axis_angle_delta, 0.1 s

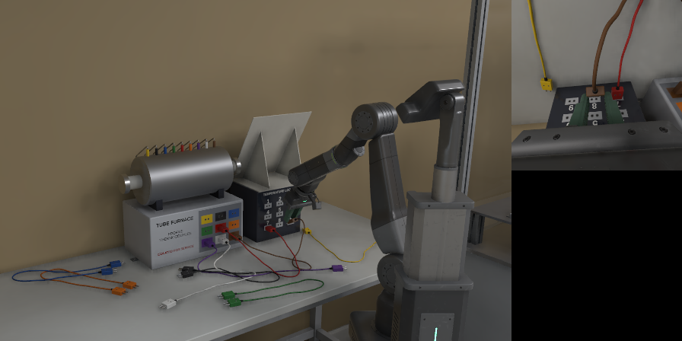R 519 287 104, 39 28 -88, -57 82 1, 24. Base. Camera -1393 466 781, 97 -3 -25, -2 -100 1

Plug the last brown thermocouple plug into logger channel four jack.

position: 0.3 -3.1 -1.2; rotation: 0.55 -0.84 0.00 0.4; gripper: 0.0
